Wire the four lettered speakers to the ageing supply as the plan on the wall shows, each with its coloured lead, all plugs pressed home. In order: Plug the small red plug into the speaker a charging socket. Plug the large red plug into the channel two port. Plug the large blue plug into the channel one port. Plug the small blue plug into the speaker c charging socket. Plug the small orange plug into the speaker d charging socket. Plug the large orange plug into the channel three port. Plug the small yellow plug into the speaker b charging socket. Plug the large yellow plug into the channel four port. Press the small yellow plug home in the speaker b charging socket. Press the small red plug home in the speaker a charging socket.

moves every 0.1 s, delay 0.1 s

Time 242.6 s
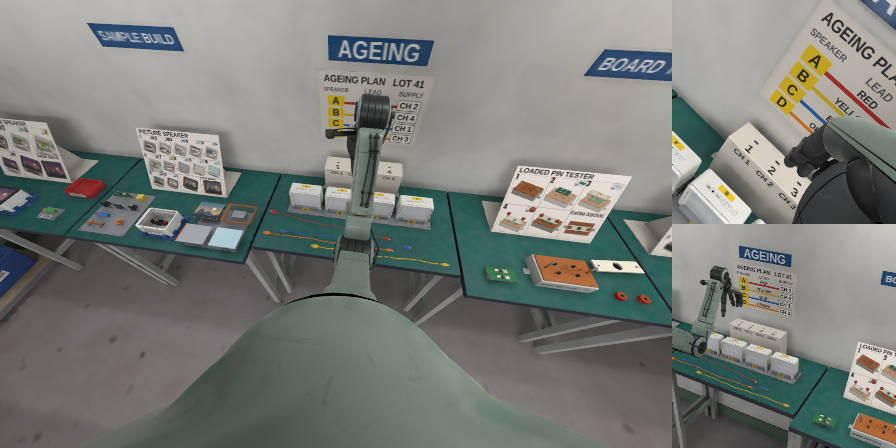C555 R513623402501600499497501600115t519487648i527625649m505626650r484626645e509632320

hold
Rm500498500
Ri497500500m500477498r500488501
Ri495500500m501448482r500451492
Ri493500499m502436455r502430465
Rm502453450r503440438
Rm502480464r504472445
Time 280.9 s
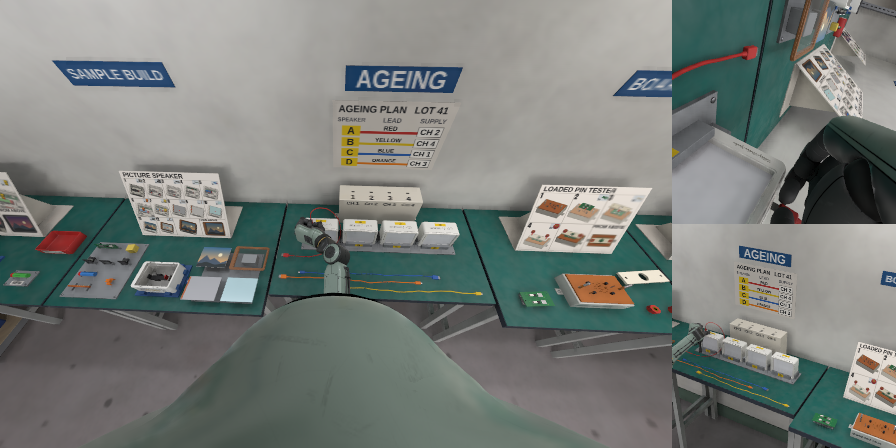C555 R472692390507533594401511503000t523541629i525567631m508553581r487550572e497666251

hold
hold
R500495499
R500490499500501500500
R502487497498503501500
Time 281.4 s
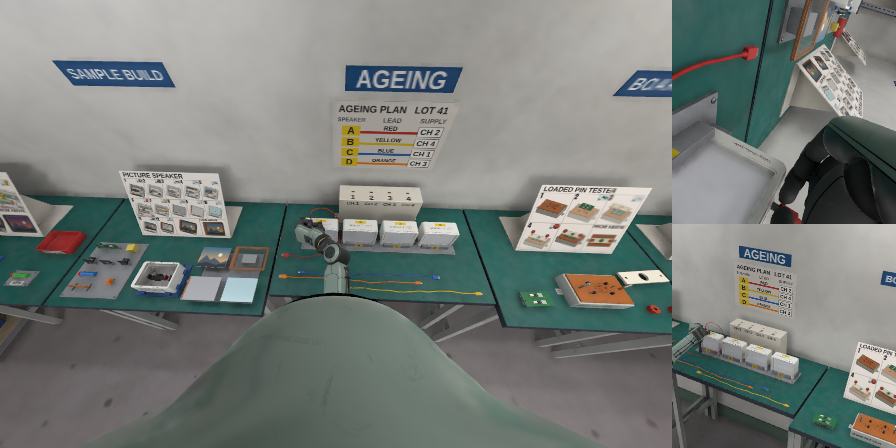C555 R472692390507533594401511503000t523541629i525567631m508553581r487550572e497666251

R504486494497506503500
R507486491495510505500
R509486488493514507500
R510488487492516508500
R511489487492517509500t499502498
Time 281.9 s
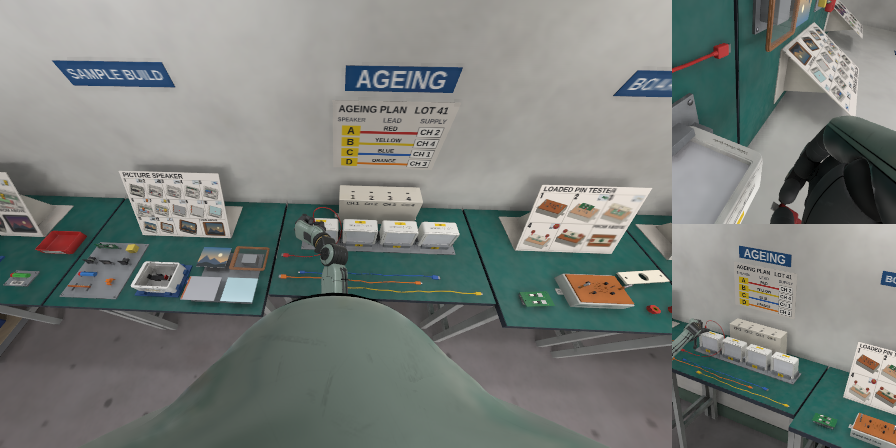C555 R475686386516540590401506515000t523541629i525567631m508553581r487550572e497666246

R512492486491518509500
R512494487491518509500
R513496488492519510500t500503499i500497498
R514497488492520510500
R516498489491521509500t501503499m500500499
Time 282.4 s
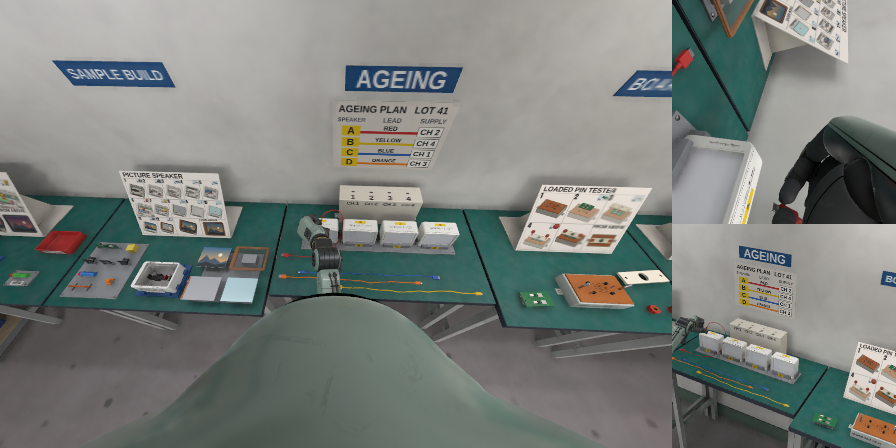C555 R483682377537560571414493550000t522541628i525567631m508553581r487550572e497666241

R518500489490523509500
R519502490490524510500t501504498r500500499
R520503491491524511500i501496498m500500499r500501498
R520504491492524511500t501505498m500500498
R520504491493525512500t501506498i501495498m500500497r500501498
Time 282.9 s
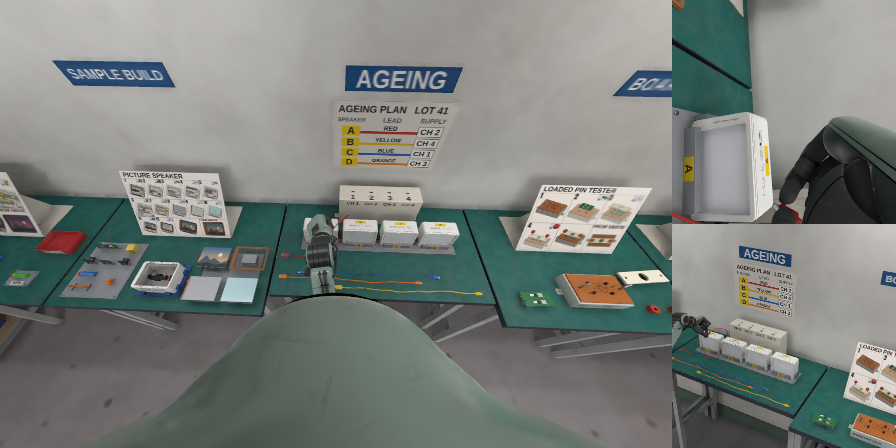C555 R492682370547576544441491580000t522541628i525567631m508553580r487550571e497666243

R519503491494525513500r500501498
R519503491495524513500m500501498
R519503490496524513500t501506497i501495497
R519503490497524513500r500500499
R519503491499524514500
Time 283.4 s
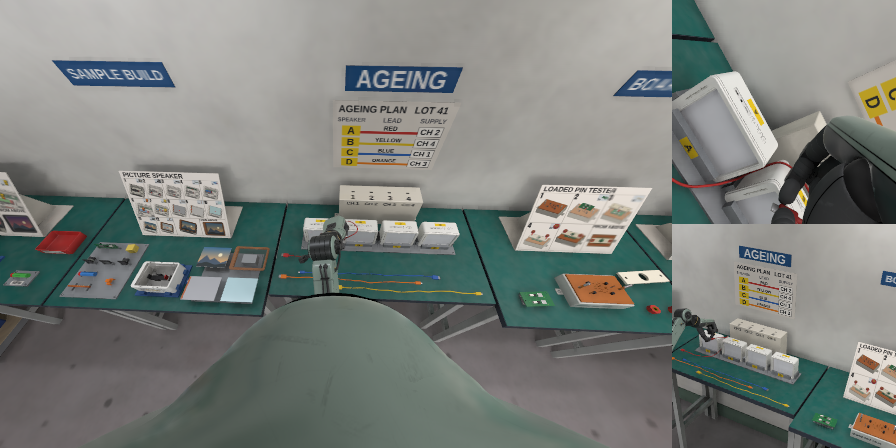C555 R503685363539591514486491599000t522541629i525567631m508554577r487552568e497666247

R520504491500525513500
R521505490501525512500t501505497
R521506491503525512500
R523507492504525511500t501504498i500496498m500500499
R524508494504525509500i500497499m500499500
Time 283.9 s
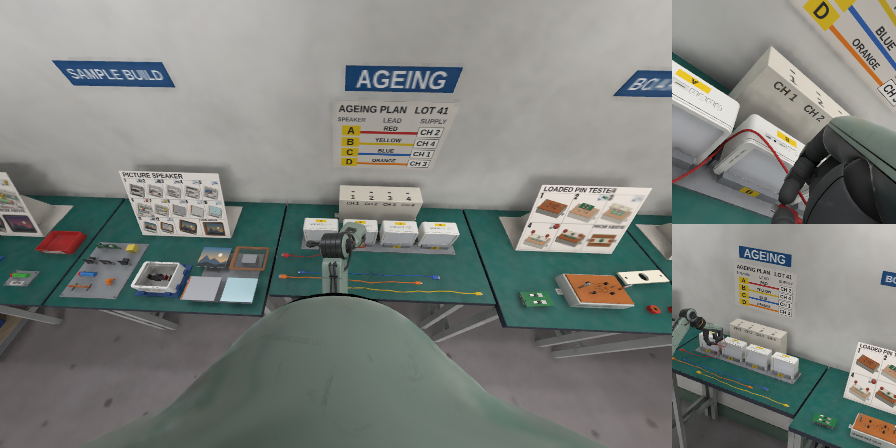C555 R514688357514599501539493592000t522541628i525567631m508554576r487551567e497666248

R524508495505525508500m500499501r500500501
R523508496506526508500
R523509496507526507500t501505498i501496498
R523508496508526506500i501495497m500501500
R522508496508526505500t501506497m500501499r500500499
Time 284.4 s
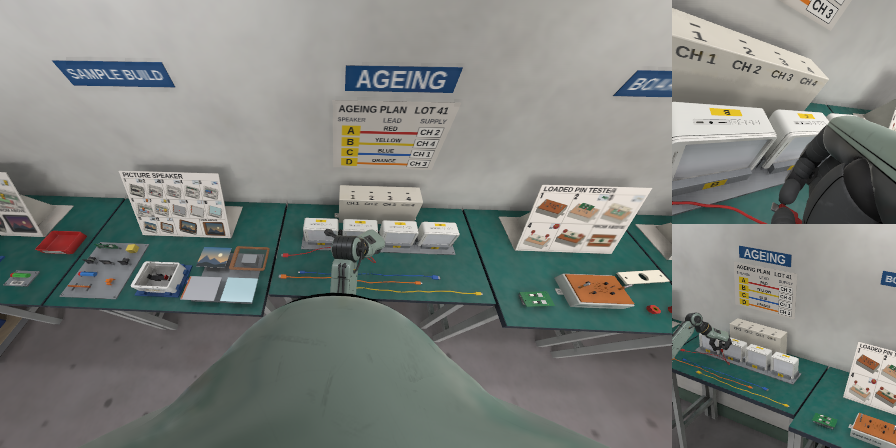C555 R526693355499600509579495561000t522541628i524567632m508553577r487551568e497666247

R522509496508526504500
R523508496509526503500
R523509495510526502500
R522509495510525502500
R523509495510526501500
